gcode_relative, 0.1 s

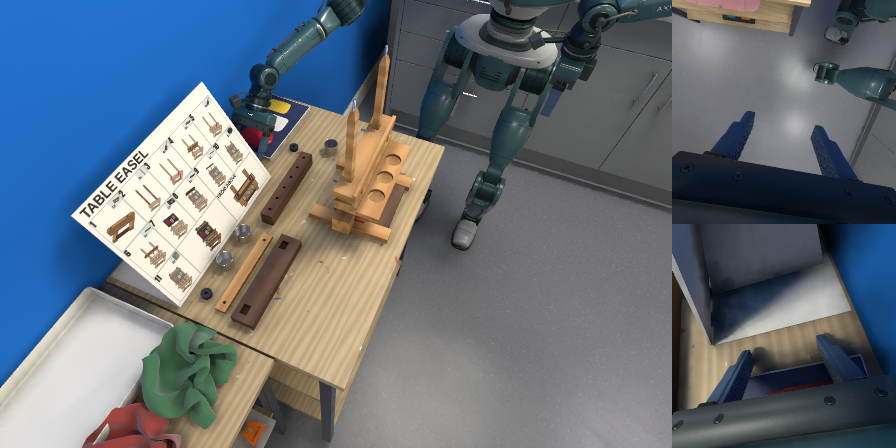R 654 -477 20, 64 5 -76, 8 -100 0, 77. L 339 191 265, 1 0 -100, -100 -1 -1, 70. Base. Camera 1285 167 921, -50 -28 -82, -50 86 1

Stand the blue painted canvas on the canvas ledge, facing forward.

T1 G91 G1 X-2.8 Y0.6 Z0.4
